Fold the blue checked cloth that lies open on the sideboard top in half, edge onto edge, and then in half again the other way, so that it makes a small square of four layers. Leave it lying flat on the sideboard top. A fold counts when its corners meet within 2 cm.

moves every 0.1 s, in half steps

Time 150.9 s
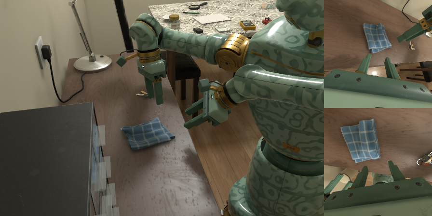C532 R488626463508598483457519589058e487602538 L511626437432567529514472595040e601578373

R501448510 L526450492
R502470504502498500500e500474496 L514472497
R500480504502500500500e500482500 L508482499
R500482506 L510482499
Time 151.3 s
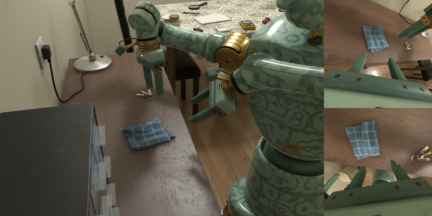C532 R488618464509598484457518588070e487597538 L515618436432567529514472595060e605573372

R500484506 L510484499
R500484506 L508484499
R500484506 L508484499
R500482506e536420528 L508484497e506500494
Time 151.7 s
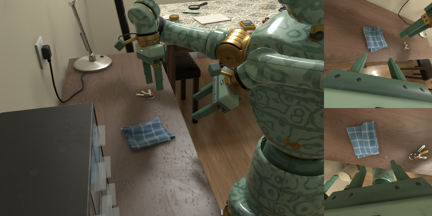C532 R488615465509598484456518588070e487594538 L516614436432567529514473595060e607570372

R500482504e544410531 L510484497e505506492
R495472512e551414539 L506488494
R495466522 L504486502500500500500
hold
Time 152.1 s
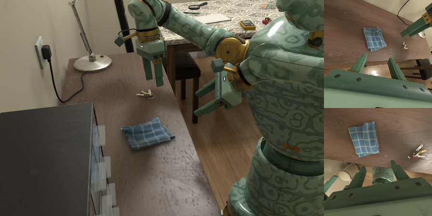C532 R488612466508598484457518588070e494581542 L518612436432567529514473595060e608570371

R498502500 L500502500
hold
R502496502 L502498500
hold
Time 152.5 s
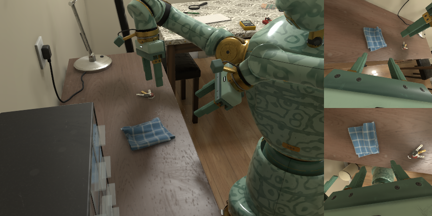C532 R487612466508598484457518588070e494581543 L518612435432567529514472595060e608570371

hold
hold
hold
hold
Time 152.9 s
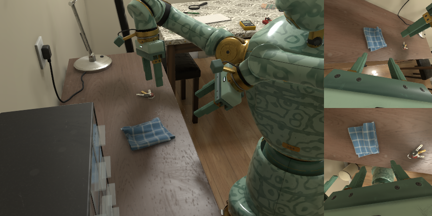C532 R487612466508598484457518588070e494581543 L517612435432567529514472595060e608570371

hold
R502500500
hold
hold
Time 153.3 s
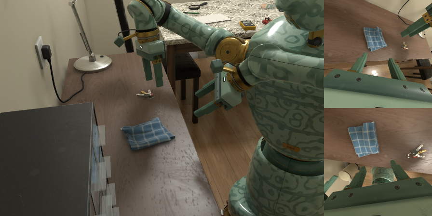C532 R487612466508598484457518588070e494581543 L517612435432567529514472595060e608570371

done
